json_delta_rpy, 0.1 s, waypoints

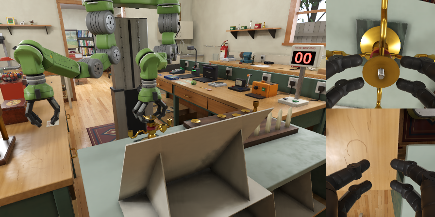R 372 -509 1030, 0 0 -100, 0 100 0, 29, tips 18 -23 147, 18 22 147, -18 22 147, -18 -22 147. L 483 -115 990, -1 1 -100, -16 99 1, 48, tips 18 33 130, 18 -31 130, -18 -31 130, -18 31 130. Base. Camera 1216 -419 1321, -84 42 -33, 45 89 -2

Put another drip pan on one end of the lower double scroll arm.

{"right": {"position": {"x": -0.4, "y": 0.3, "z": 0.3}, "rotation": {"roll": -0.1, "pitch": -0.1, "yaw": 0.0}, "thumb": {"thumb_x": 0.0, "thumb_y": -0.4, "thumb_z": -0.6}, "index": {"index_x": 0.0, "index_y": 0.2, "index_z": 0.0}, "middle": {"middle_x": 0.0, "middle_y": 0.1, "middle_z": 0.0}, "ring": {"ring_x": 0.0, "ring_y": -0.1, "ring_z": 0.0}}, "left": {"position": {"x": 0.2, "y": 0.1, "z": 0.5}, "rotation": {"roll": -0.5, "pitch": -0.4, "yaw": 0.0}, "thumb": {"thumb_x": 0.0, "thumb_y": -0.8, "thumb_z": 0.7}, "index": {"index_x": 0.0, "index_y": -1.0, "index_z": 1.0}, "middle": {"middle_x": 0.0, "middle_y": -1.7, "middle_z": 0.9}, "ring": {"ring_x": 0.0, "ring_y": 1.6, "ring_z": 1.0}}, "base": {"forward": 0.5, "left": 0.0, "turn_left": 0.0}}
